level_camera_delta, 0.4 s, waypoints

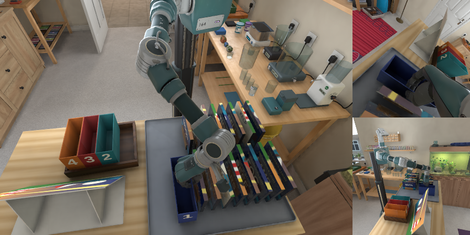R 58 636 249, 18 98 3, -97 18 -14, 0, tips 15 35 123, 23 51 125, 6 50 124, -10 41 65, -21 39 59. Base. Camera 757, 1 76 65, 100 -1 0

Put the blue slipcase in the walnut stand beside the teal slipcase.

R497495499498500514501t503525489i497489494m499487493r500500496l501500496 B500500500
